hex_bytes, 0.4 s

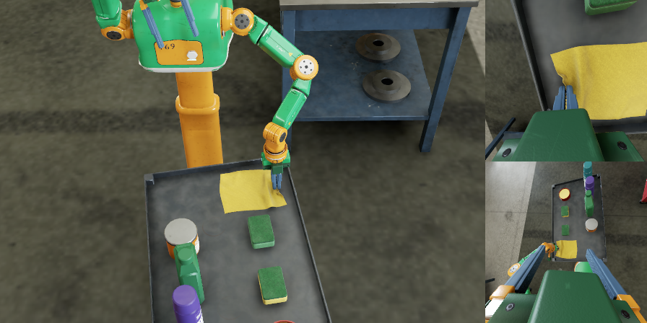R -189 859 1182, 29 87 -40, -95 30 -4, 80. L 51 1428 1185, 2 100 0, -99 2 -11, 2. Camera 2271, -3 74 67, 100 4 0

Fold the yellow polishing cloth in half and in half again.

7FF8047FC8008007FF000816918711B177F37F1F6E
